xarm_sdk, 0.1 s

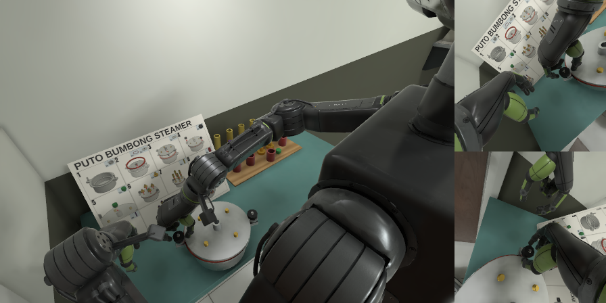R 370 254 926, 0 1 -100, 50 86 1, 20, tips 16 23 124, 15 72 124, 6 45 79, -10 41 72, -21 39 64. L 370 367 971, 0 0 -100, -93 36 0, 36, tips 15 -21 124, 24 -72 125, 7 -72 125, -10 -40 66, -21 -39 60. Base. Camera 11 356 1470, 61 -49 -62, -66 -75 -6
right.set_servo_cartesian([370.1, 253.6, 926.4, 179.7, -0.1, 149.8])
right.set_gripper_position(178)
right.move_thumb(16.0, 23.4, 123.8)
right.move_index(15.5, 72.0, 124.4)
right.move_middle(6.4, 45.1, 79.2)
right.move_ring(-9.8, 41.2, 71.6)
right.move_little(-21.1, 39.1, 63.8)
left.set_servo_cartesian([370.1, 366.8, 970.8, 180.0, -0.2, -111.0])
left.set_gripper_position(318)
left.move_thumb(14.8, -21.3, 124.0)
left.move_index(24.0, -72.3, 124.7)
left.move_middle(6.7, -72.0, 125.0)
left.move_ring(-9.7, -40.5, 66.2)
left.move_little(-20.8, -38.8, 60.0)
base.move(0.0, 0.0, 0.0)

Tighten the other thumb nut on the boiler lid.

right.set_servo_cartesian([370.6, 253.6, 926.3, 179.7, -0.1, 149.8])
right.set_gripper_position(117)
right.move_thumb(-1.0, 29.6, 123.8)
right.move_index(32.0, 65.8, 124.4)
right.move_middle(6.4, 44.6, 78.8)
right.move_ring(-9.8, 41.2, 71.2)
right.move_little(-21.1, 39.1, 63.4)
left.set_servo_cartesian([370.3, 366.8, 970.7, 179.9, -0.2, -111.0])
left.set_gripper_position(315)
left.move_thumb(15.0, -20.9, 123.9)
left.move_little(-20.7, -38.8, 60.0)
base.move(0.0, -0.1, 0.0)
